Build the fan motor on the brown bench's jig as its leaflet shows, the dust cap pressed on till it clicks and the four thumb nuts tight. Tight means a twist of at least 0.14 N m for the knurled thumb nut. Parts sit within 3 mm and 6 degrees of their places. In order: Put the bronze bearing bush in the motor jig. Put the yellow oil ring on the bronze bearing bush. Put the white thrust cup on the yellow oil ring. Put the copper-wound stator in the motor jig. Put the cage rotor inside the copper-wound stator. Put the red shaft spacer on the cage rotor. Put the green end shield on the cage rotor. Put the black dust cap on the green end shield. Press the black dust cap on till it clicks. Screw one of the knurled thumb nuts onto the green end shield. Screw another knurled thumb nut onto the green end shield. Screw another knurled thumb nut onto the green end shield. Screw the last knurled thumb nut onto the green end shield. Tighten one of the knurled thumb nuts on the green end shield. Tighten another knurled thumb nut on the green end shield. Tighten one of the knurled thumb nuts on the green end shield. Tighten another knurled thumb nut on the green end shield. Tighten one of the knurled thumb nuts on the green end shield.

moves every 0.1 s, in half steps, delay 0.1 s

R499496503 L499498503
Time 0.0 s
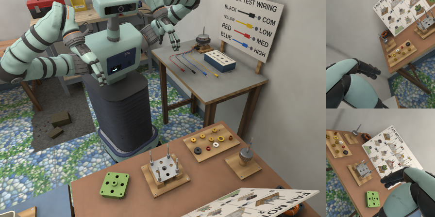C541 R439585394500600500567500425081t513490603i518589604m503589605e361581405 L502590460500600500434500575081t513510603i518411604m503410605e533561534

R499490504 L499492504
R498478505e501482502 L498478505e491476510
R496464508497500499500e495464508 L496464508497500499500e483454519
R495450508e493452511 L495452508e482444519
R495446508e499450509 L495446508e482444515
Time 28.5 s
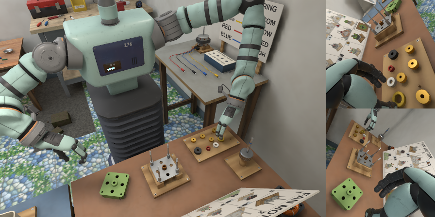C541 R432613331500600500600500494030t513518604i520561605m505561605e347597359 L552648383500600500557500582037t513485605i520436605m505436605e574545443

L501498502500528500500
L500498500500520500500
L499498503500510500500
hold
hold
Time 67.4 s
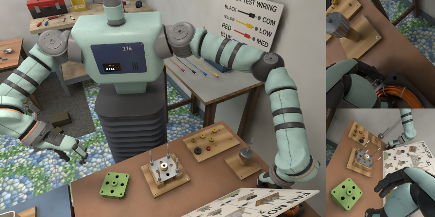C541 R433613331500600500600500493030t513518604i520561605m505561605e357600371 L580659323527588460549452427019t513476604i520446605m506445605e576578387

Lt500497499i499503499m499501499
Lt501491497i499506498m499504498
Lt501485495i499509497m499506497
Li499509497
Lm500506497
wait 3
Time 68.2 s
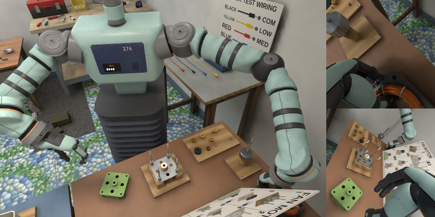C541 R433613331500600500600500493030t513518604i520561605m505561605e357600371 L580659322527588461549452427013t513472603i520447605m505447604e576578387

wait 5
L497492503
L497480503
L499468503
L499456503
L497450503
L495448504
L495456504
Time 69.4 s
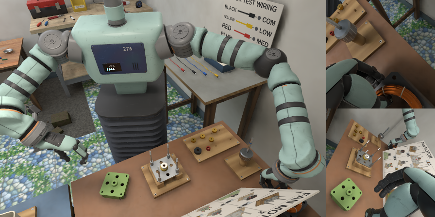C541 R433613331500600500600500493030t513518604i520561605m505561605e357600371 L580653323527588461549453427014t513472603i520447605m505446605e578574388

L497474503
Li498509497m500509497
hold
L497490503
hold
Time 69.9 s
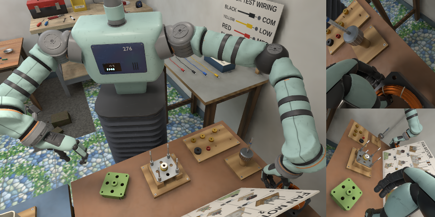C541 R433613331500600500600500493030t513518604i520561605m505561605e357600371 L580648323526588461549453427014t513472603i520447605m506446605e578572389

hold
L495468510
L495446517
L495428521
L492420526
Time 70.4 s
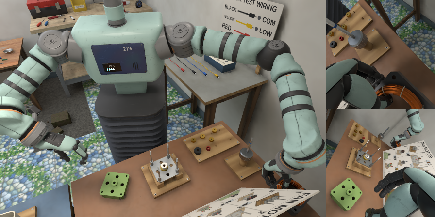C541 R433613331500600500600500493030t513518604i520561605m505561605e357600371 L580642324526588461549453427014t513472603i520447605m506446605e580569391

L484420533497504499500
L474426539496508499500
L462434543496510499500
L455444546496512499500
L447452547496514499500
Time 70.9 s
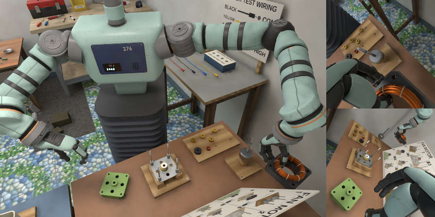C541 R433613331500600500600500493030t513518604i520561605m505561605e357600371 L575624333525587457545451425014t513472603i520446605m506446605e584558402

L437460544496512499500
L430470536496510499500
L424480532496508501500
L422488526498504501500e493494488
L420494520t501489497m499509496
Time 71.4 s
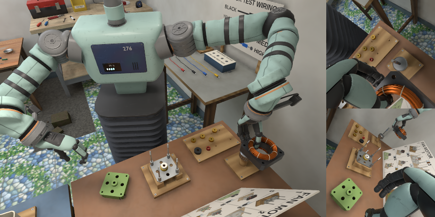C541 R433613331500600500600500493030t513518604i520561605m505561605e357600371 L558616343520585452537448423014t513472603i520446605m506446605e585553409

L419498517
L418500515
L419502517
L419502517
L419500517
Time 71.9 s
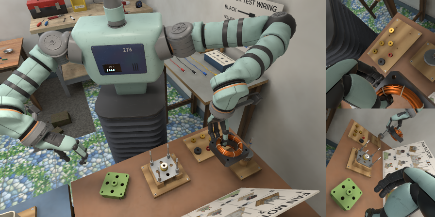C541 R433613331500600500600500493030t513518604i520561605m505561605e357601370 L536618347520586452537448423014t513473604i520446605m506446605e582554400

L420500514
L420502514
L421502516e463504443
L421502516
L423502517
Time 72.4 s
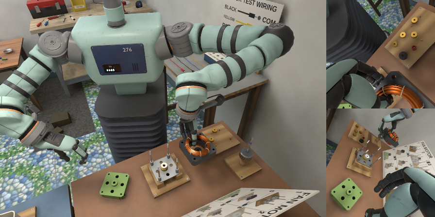C541 R433613331500600500600500493030t513518604i520561605m505561605e357600370 L516620350520586452537448423014t513473604i520446605m506446605e574557385

L426500518
L430500517
L437506514
L447512513
L468520512t500489497m499510495
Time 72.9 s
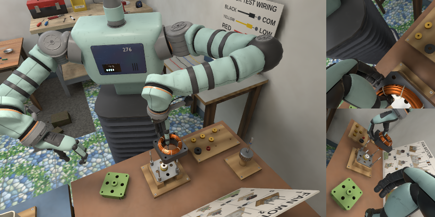C541 R433613331500600500600500493030t513518604i520561605m505561605e357600371 L495624353520586452537448423014t513473604i520446605m506446605e561559371

L488524507
L499514504
L501500504
hold
hold
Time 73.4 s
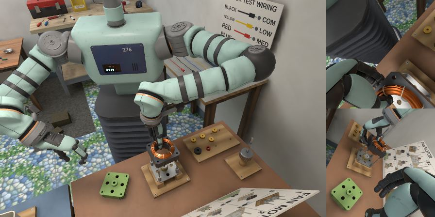C541 R433613331500600500600500493030t513518604i520561605m505561605e357600371 L490629354519586452537449423015t513473604i519446605m505446605e557563367

L501494502497504497500
L502496499495508493500
hold
hold
L499492504497500499500
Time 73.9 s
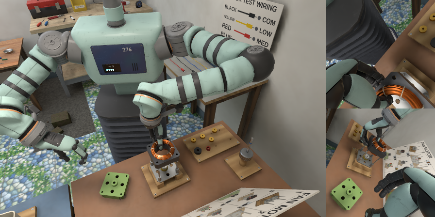C541 R432613331500600500600500493030t513518604i520561605m505561605e357601371 L491630354520585451533447422015t513473604i519446605m505446605e556563367

hold
L498494505
L498500505497498499500
L497506503496498499500
L499508503
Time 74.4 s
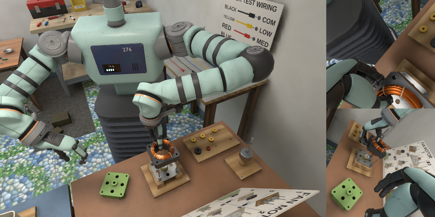C541 R433613331500600500600500493030t513518604i520561605m505561605e357600371 L491630354521584450533446422015t513473604i519446605m505446605e556563367

L499508504
L499504504
Lt499490497
hold
hold
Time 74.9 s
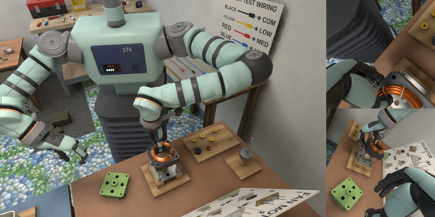C541 R433613331500600500600500493030t513518604i520561605m505561605e357601371 L490634354521584450534446423015t513473604i519446605m505446605e556566366

hold
L499510503
L499528503
L499536503
L499536503497500499500
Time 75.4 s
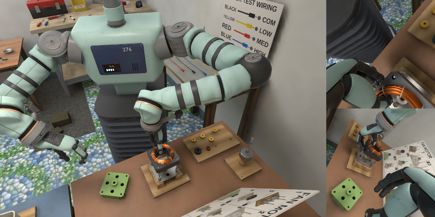C541 R433613331500600500600500493030t513518604i520561605m505561605e357601371 L490638354521584450534446423014t512473604i519446605m505446605e556569366

L499530504
L499520504
L499508504
hold
hold
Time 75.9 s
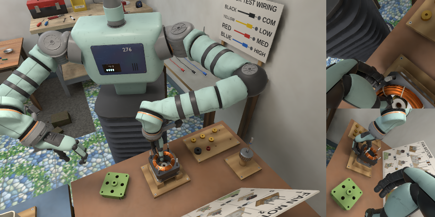C541 R433613331500600500600500493030t513518604i520561605m505561605e357600371 L491646354521584449534445423015t512473604i519447605m505446605e555575366

hold
L499498503500500500500t500491497i500507498m500507497
Lt500497499i500502499m500502499
Lt500501500i500499500m500499500
Lt500501500i499498500m500498500
Lt500501500i500498500m500497500
Lt500502500i500497500m500497500
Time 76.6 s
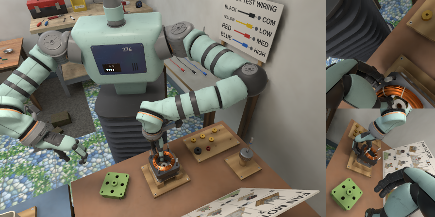C541 R433613331500600500600500493030t513518604i520561605m505561605e357601371 L490646354521584450534446423018t512476604i520446605m505446604e555575366

L501498502t500503500i500496500m500496500
Lt500503500
hold
Lt500502500i500498500
Lt500502501m500499501
hold
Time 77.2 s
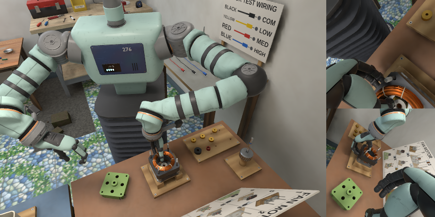C541 R432613331500600500600500493030t513518604i520561605m505561605e357601371 L490646354521584450534445423027t512480604i519440605m505441605e555575366

Lt500502501m501499501
hold
L499492503
L499472503
L501446502
L501418502
L504400501500494500500
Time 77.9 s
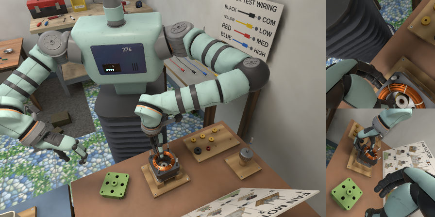C541 R432613331500600500600500493030t513518604i520561605m505561605e357601371 L490638354521584450534445423031t512482605i520439605m506439606e555571366

L517408505505472507500
L529426511512450515500
L539448514513438519500
L543464514513432519500
L545472513513432519500
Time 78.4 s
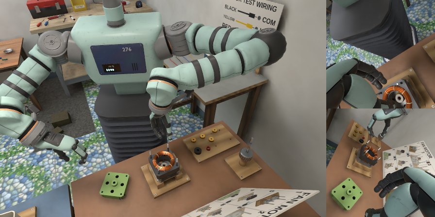C541 R432613331500600500600500493030t513518604i520561605m505561605e357601371 L497619356528590465567456440030t512482605i520440605m506440606e565556375

L545472513514432521500
L543470512514432521500
L541472513513434519500
L534478511511448513500
L524484508508464510500
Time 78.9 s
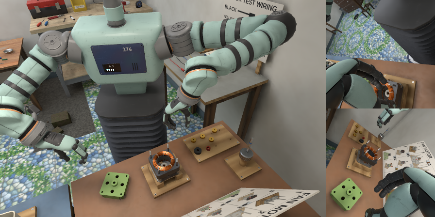C541 R433613331500600500600500493030t513518604i520561605m505561605e357601371 L509612360523597494597477490030t512482605i520440605m506440606e580552396

L510492505504482505500
L503496501
L498498501500500500500
L498498501500500500500
L499496503
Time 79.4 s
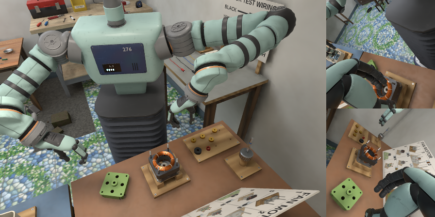C541 R433613331500600500600500493030t513518604i520561605m505561605e357601371 L511611361520598499598480501030t512482605i520440605m506440606e582551403

R497496503 L499496503 B500500501
R494498502500502500500 L496498499 B500500503
R492498503 L494498496500502500500 B499499505
R490496502500502500500 L494496494500504500500 B498499507
R488496502500504500500 L491496493500504500500 B498499508
R486496503500504500500 L491496493500504500500 B499498510
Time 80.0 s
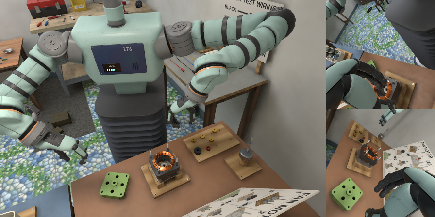C541 R433613331500600500600500493030t513518604i520561605m505561605e357600370 L511611361520598500598480501030t512482605i520440605m506440606e582551403

R484498502500504500500 L490498489500504500500e490498478 B498497512
R481498500500506500500 L486498484500506500500 B497498514
R478498504500508500500 L484496486498506501500 B497498516
R478498504500506500500 L484496486498506501500 B498497517
R478496504500506500500 L483498483500508500500 B497497518
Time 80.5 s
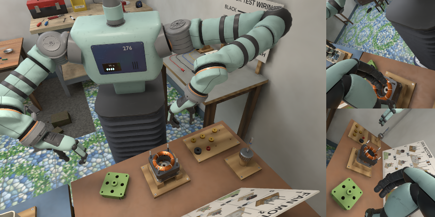C541 R432613331500600500600500493030t513518604i520561605m505561605e355600369 L511610361520598500598480501030t512482605i520440605m506440606e581552405

R475498501500508500500 L482498479499508498500 B496497519
R473498501500508500500 L482496481499508498500 B497496520
R472496504500508500500 L481496482500508500500 B497496522
R471496502500508500500 L479498478498508501500 B496497523
R473496501500510500500 L481498477498510501500 B496497523
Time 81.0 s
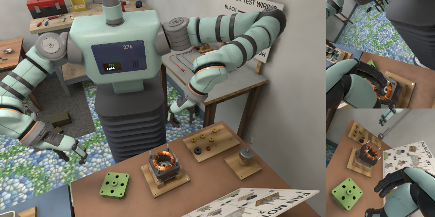C541 R432613331500600500600500493030t513518604i520561605m505561605e354599367 L511610361520598500598480501030t512482605i520440605m506440606e578553407

R474498503500510500500 L481498477500510500500 B496496523
R471498502500510500500e481504518 L479496476500508500500 B496496523
R469498503500508500500 L477496477498508501500 B496496523
R469498503500508500500 L479498478498510501500 B496496523
R471498502500510500500 L479498478500510500500 B496496523
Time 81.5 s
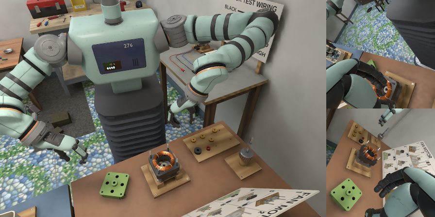C541 R433613331500600500600500493030t513518604i520561605m505561605e352599365 L511610361520598500598480501030t512482605i520440605m506440606e575555411

R471496502500510500500 L481496477500508500500 B496496523
R474496503500508500500 L482496479498508501500 B496496523
R474496503501508502500 L482498481498508501500 B496496522
R475498503501508502500 L482498481497508499500 B497497520
R477498502500508500500 L482498481499508498500 B497497519
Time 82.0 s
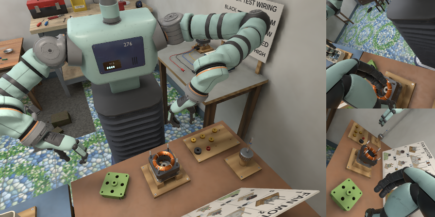C541 R433613331500600500600500493030t513518604i520561605m505561605e350598363 L511610361520598500598480501030t512482605i520440605m506440606e571556416

R479498501500508500500 L485498482500508500500 B497497518
R477496502498506501500e488502513 L486496484498506501500 B497497517
R480496503500504500500 L486496486498506501500 B497498516
R484498504500506500500 L488496490500506500500 B498498514
R486498503 L492498490500504500500 B498498512
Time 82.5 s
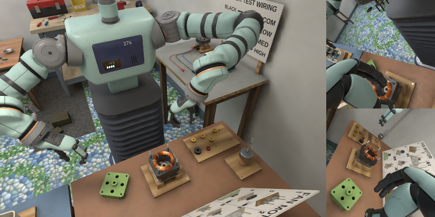C541 R433613331500600500600500494030t513518604i520561605m505561605e350597361 L511610361520598500598480501030t512482605i520440605m506440606e567557418

R487498500500504500500 L492498490500504500500 B498498511
R490496502500504500500 L494498494 B499498509
R492496503 L494498496498502501500 B499499507
R494498502500502500500 L497498497498502501500 B499499505
R497496503 L498496501500502500500
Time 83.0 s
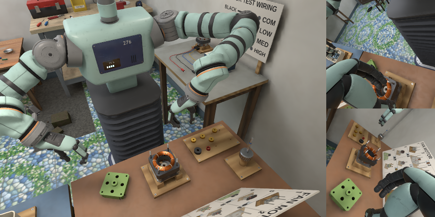C541 R433613331500600500600500494030t513518604i520561605m505561605e349597360 L511611361520598500598480502030t512482605i520440605m506440606e565558420

hold
L501498502
hold
hold
hold
Lt500501500i500498501m500501499
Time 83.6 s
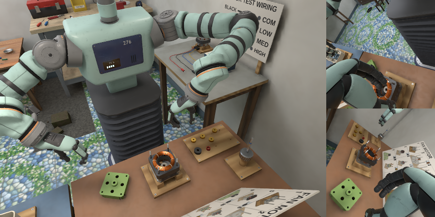C541 R433613331500600500600500493030t513518604i520561605m505561605e349597360 L511610361520598500598480501030t512482605i520440605m506440606e564558420

Lt500508501i499490502m499510494
Lt500518501i496480502m499521479
Lt501524499i496476499m499522469
Lt501521497i495481496m501513468
Lt501513497i496490497m501503479
Lm500501490
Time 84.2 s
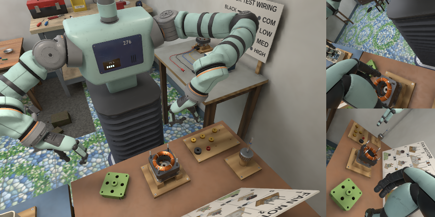C541 R433613331500600500600500493030t513518604i520561605m505561605e349597360 L511610361520598500598480501052t513504605i516415606m505463575e564558420

Lm500501495
Lm500501496
L505498502496500499500t500493500i500504501
L522498501484496497500t500489497i500509499
L540498500470492494500t500485491i500511496
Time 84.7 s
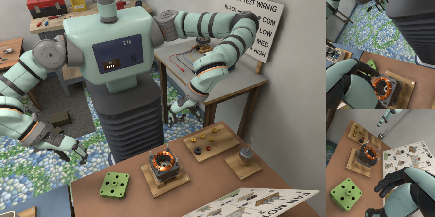C541 R433613331500600500600500493030t513518604i520561605m505561605e349597360 L512611361520598497598480502056t513507604i513413605m505464563e565558421

L564498500454488491500t500486487i500512489
L580498499443486489500t500489490i500512488
L584500497438486488500t500489494i500510491
L584500497438484488500t501490498i501510496
L583502495438484488500t501489499i501509499
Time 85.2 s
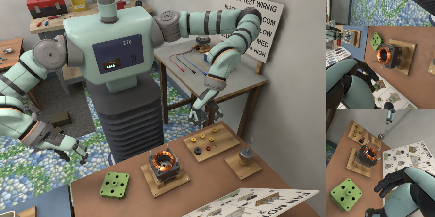C541 R433612331500600500600500493030t513518604i520561605m505561605e349597360 L532611358532584456594477525026t513487591i513433592m505464562e576561441

L583506494436484487500t501495500i501504500
L583510494436484487500t500500499i500502499m500500499
L580516492438486486500t499504500i500503500m500499500
L576524492438486486500t500501500i501505500
L568526493441486489500t500498500
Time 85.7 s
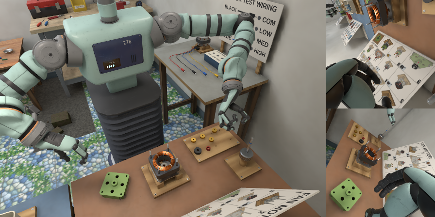C541 R433613331500600500600500493030t513518604i520561605m505561605e349597360 L555612354549542423587489549018t514482591i514440591m505463562e580573464

L558524496454488491500t500496500i500503500
L542520500469488492500i499501500
L522510501483492495500t500497499i500504499m500501499
Lt500499500i500501500m500501500
L500500500498498501500t500499499i500503499
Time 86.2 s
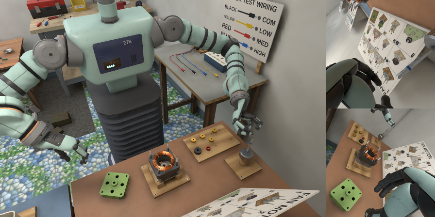C541 R433612331500600500600500493030t513518604i520561605m505561605e349597360 L567616353556514419582499557011t514478590i515445591m505463562e573602474

Lt501499500i500499500
hold
hold
L499514503
L499530503
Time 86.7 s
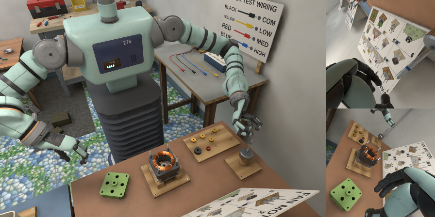C541 R433613331500600500600500493030t513518604i520561605m505561605e349597360 L567617353557514419582500557010t515477590i515445591m505464562e573603474

L499540503
L499544503
L496536501
L499526503
L499514503
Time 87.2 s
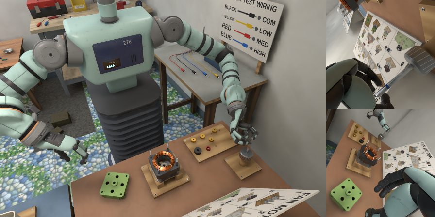C541 R433613331500600500600500493030t513518604i520561605m505561605e349597360 L567628353557514419582500557010t515476590i515445591m505464562e568611474

hold
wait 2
Lt500495500i500504500
hold
Li501504500
Li501505500
